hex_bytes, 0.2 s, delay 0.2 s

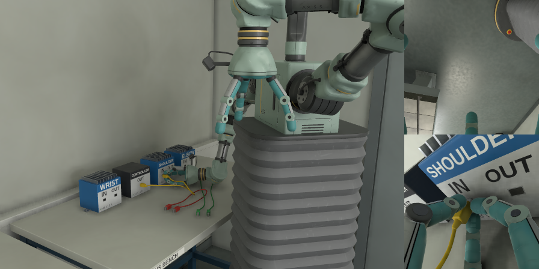R -158 581 1694, -99 8 12, 12 89 44, 10, tips 0 -16 148, 7 3 145, -12 9 147. L 98 143 751, 0 100 0, -19 0 98, 142, tips 0 82 147, 71 -41 147, -71 -41 147. Base. Camera 627, 0 22 98, 100 -1 0

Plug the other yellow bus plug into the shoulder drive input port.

77C7CB77D7797FB831D3B8007FE7F285183380F7D38047FF7FB8017FE800800800000800800800800800800800800800800800800
